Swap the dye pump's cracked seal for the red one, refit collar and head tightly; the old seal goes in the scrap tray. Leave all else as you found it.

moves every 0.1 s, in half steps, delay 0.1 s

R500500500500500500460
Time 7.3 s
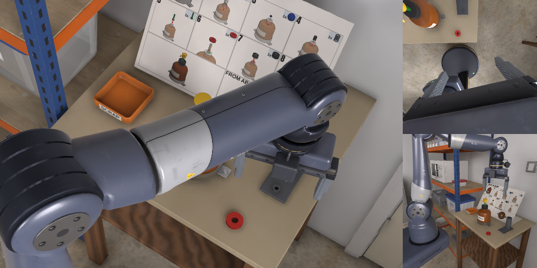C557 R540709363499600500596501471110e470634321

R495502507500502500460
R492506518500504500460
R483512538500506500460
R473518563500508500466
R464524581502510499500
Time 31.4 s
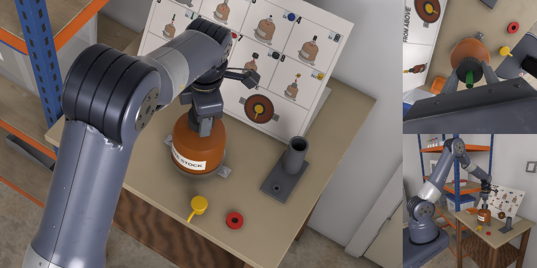C557 R515758423500600500527500404051e483651362

R502498499500414500500
R502498499500400500500
R502498499500392500500
R502498499499392498500
R502498499499392498500
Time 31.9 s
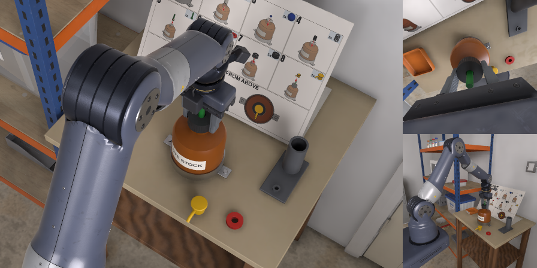C557 R515758423500600500591500459051e483651362

R500498500499390498500
R499498498499392498500
R499498498500392497500
R499498498500392497500
R499498498500390497500
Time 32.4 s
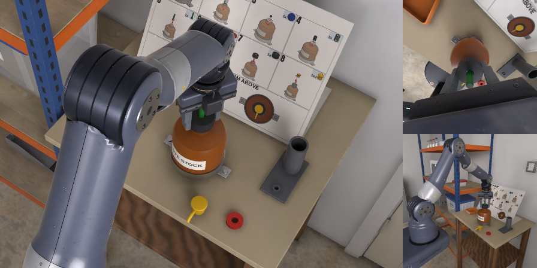C557 R515758423499600500582501558051e483651362

R499498498500390497500
R499498498500392497500
R499498498500394497500
R499498498502392499500
R499498498500392500500
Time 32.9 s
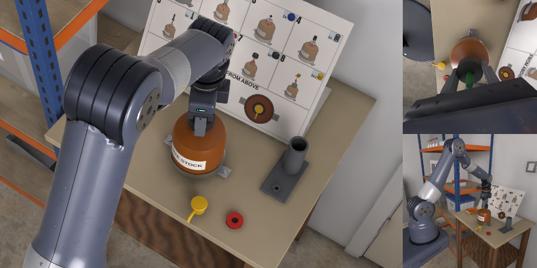C557 R515758423500600500492500600051e483651362

R497498497500396500500
R497498497500412500500
R497498497500438500500
R499498496500468500500
R499498496500488500500
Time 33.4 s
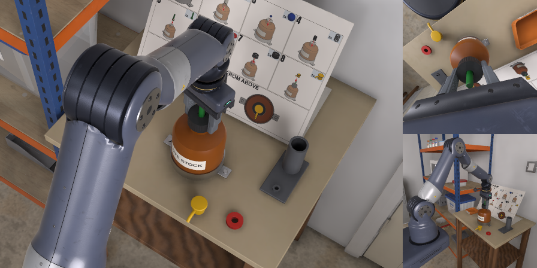C557 R515758423500600500424500565051e483651362

hold
hold
R499498496500508500514
R499498496500518500510
R499498496500538500500
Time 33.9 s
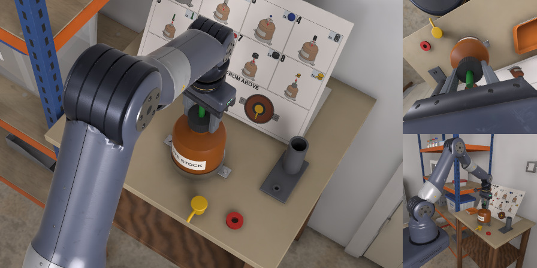C557 R515758423499600500425500566056e483651362

R499498498500560500500
R500498500500584500500
R500498500500600500500
R500500497500606500500
R500500497503608500500
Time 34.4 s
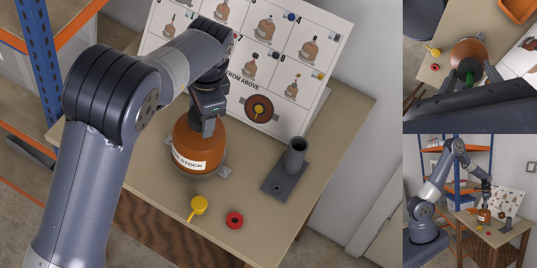C557 R515758423500600500488500599061e483651362

R502498499503608500500
R500498500500608500500
R499500498500608500500
R499500498501608502500
R502498499501608502500
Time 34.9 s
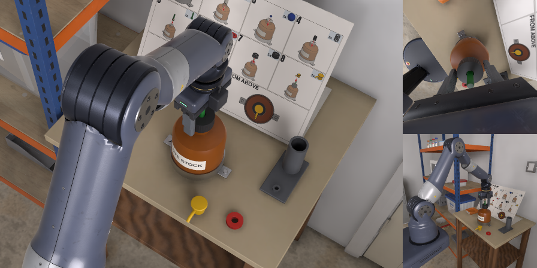C557 R515758423500600500579500562061e483651362

R502498499501608502500
R500498497501608502500
R500498497500608500500
R499500498500610500500
R500500500501608502500
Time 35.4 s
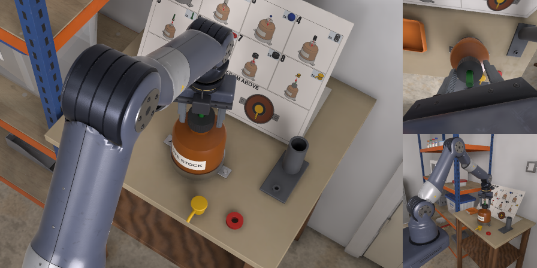C557 R515758423500600500594500465061e483651362

R502498499501608502500
R500498497501608502500
R499498498500610500500
R499498498500608500500
R499500498501606502500
